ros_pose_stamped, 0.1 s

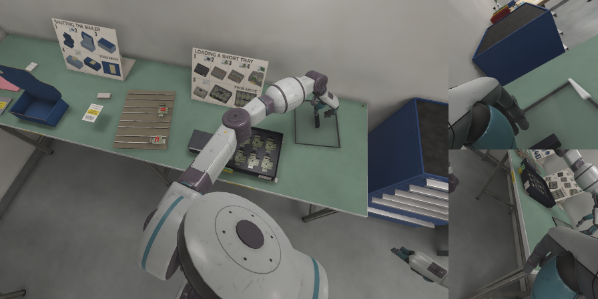R 372 -652 118, 21 -8 -98, 36 93 0, 43, tips 22 14 154, 21 101 155, 8 55 93. L 936 -165 96, 0 0 -100, -32 95 0, 32, tips 22 -32 153, 29 -84 155, 6 -85 154. Base. Camera 110 24 1112, 36 19 -91, 43 -90 -1
right_pose: {position: {x: 0.3721, y: -0.6520, z: 0.1176}, orientation: {x: 0.182, y: 0.977, z: -0.019, w: 0.108}}
right_gripper: {position: 0.0431}
right_thumb: {thumb_x: 0.0217, thumb_y: 0.0144, thumb_z: 0.1536}
right_index: {index_x: 0.0214, index_y: 0.1013, index_z: 0.1548}
right_middle: {middle_x: 0.0084, middle_y: 0.0545, middle_z: 0.0930}
left_pose: {position: {x: 0.9362, y: -0.1647, z: 0.0958}, orientation: {x: 0.162, y: -0.987, z: 0.002, w: 0.002}}
left_gripper: {position: 0.0323}
left_thumb: {thumb_x: 0.0215, thumb_y: -0.0316, thumb_z: 0.1530}
left_index: {index_x: 0.0294, index_y: -0.0836, index_z: 0.1546}
left_middle: {middle_x: 0.0059, middle_y: -0.0851, middle_z: 0.1544}
base: {forward: 0.0000, left: 0.0000, turn_left: 0.000}

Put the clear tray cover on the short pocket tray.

right_pose: {position: {x: 0.3720, y: -0.6512, z: 0.1182}, orientation: {x: 0.182, y: 0.977, z: -0.019, w: 0.109}}
right_gripper: {position: 0.0429}
right_thumb: {thumb_x: 0.0215, thumb_y: 0.0141, thumb_z: 0.1535}
right_index: {index_x: 0.0214, index_y: 0.1015, index_z: 0.1548}
right_middle: {middle_x: 0.0084, middle_y: 0.0545, middle_z: 0.0931}
left_pose: {position: {x: 0.9406, y: -0.1673, z: 0.0838}, orientation: {x: 0.165, y: -0.986, z: 0.000, w: -0.003}}
left_gripper: {position: 0.0341}
left_thumb: {thumb_x: 0.0214, thumb_y: -0.0305, thumb_z: 0.1531}
left_index: {index_x: 0.0294, index_y: -0.0855, index_z: 0.1547}
left_middle: {middle_x: 0.0058, middle_y: -0.0850, middle_z: 0.1548}
base: {forward: -0.0001, left: 0.0002, turn_left: 0.000}
